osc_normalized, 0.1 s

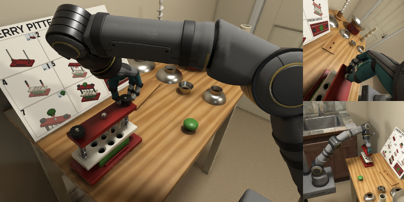R 510 19 150, 0 0 -100, -15 -99 0, 24, tips 13 20 105, 20 57 105, 5 58 105. Base. Camera 230 303 456, 45 -64 -62, -79 -61 5

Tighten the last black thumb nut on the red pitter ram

[0.000, 0.000, 0.000, -0.003, 0.000, 0.295, 0.30, 0.000, -0.007, 0.001, 0.000, 0.007, 0.000, 0.000, 0.006, 0.000, 0.000, 0.000, 0.000]
